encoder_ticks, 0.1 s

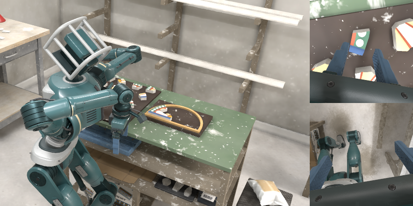R joints -9 128 37 119 -46 90 -135, 321 -264 1137, 0 0 -100, 0 -100 0, 110. L joints 107 62 85 120 88 78 -38, -123 521 898, 0 0 -100, 58 81 0, 43. Torso joints 358. Base. Camera 609 -1354 1965, -13 86 -50, 98 20 8
1941,3505,2472,3397,1527,3078,510,110,3261,2758,3019,3410,3052,2930,1616,43,358,0,0,2048

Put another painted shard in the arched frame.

1941,3505,2473,3397,1527,3078,510,110,3266,2763,3038,3414,3064,2909,1606,43,358,0,0,2048
